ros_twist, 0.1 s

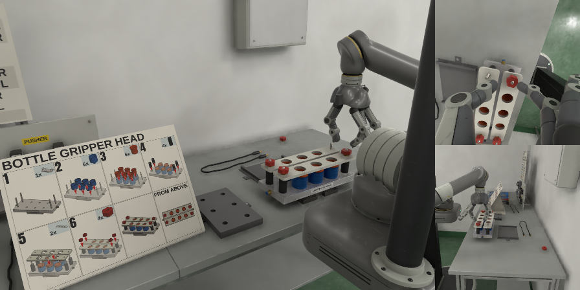R 353 -233 159, 0 0 -100, -100 -8 0, 39, tips 0 -32 176, 30 122 160, 0 30 178, -30 122 159. Base. Camera -268 625 524, 80 -48 -36, -53 -85 -4

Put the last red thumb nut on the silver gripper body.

twist: {linear: {x: 0.046, y: -0.012, z: 0.033}, angular: {x: 0.00, y: 0.01, z: 0.74}}
gripper: {position: 0.040}
thumb: {thumb_x: 0.000, thumb_y: -0.016, thumb_z: 0.000}
index: {index_x: 0.000, index_y: 0.000, index_z: 0.000}
middle: {middle_x: 0.000, middle_y: 0.000, middle_z: 0.000}
ring: {ring_x: 0.000, ring_y: 0.000, ring_z: 0.000}
cmd_vel: {linear: {x: 0.000, y: 0.000}, angular: {z: 0.00}}
